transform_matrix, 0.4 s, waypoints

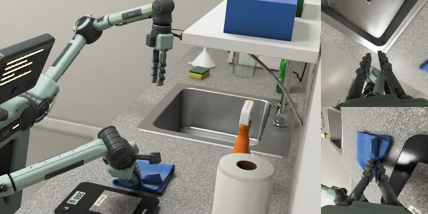R 549 -69 945, 0 70 -71, 0 -71 -70, 4. L 460 388 1069, 0 0 -100, 71 -70 0, 22. Camera 929 -1228 1623, -25 90 -36, 95 30 7
right matrix: 1.000 0.002 -0.002 0.549 0.003 -0.709 0.705 -0.069 0.000 -0.705 -0.709 0.945; gripper: 0.004
left matrix: 0.703 0.711 -0.003 0.460 0.711 -0.703 -0.001 0.388 -0.002 -0.002 -1.000 1.069; gripper: 0.022

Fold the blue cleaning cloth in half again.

right matrix: 1.000 0.002 -0.001 0.550 0.002 -0.709 0.705 -0.069 0.000 -0.705 -0.709 0.944; gripper: 0.024
left matrix: 0.695 0.719 0.006 0.460 0.719 -0.695 0.001 0.388 0.005 0.003 -1.000 1.069
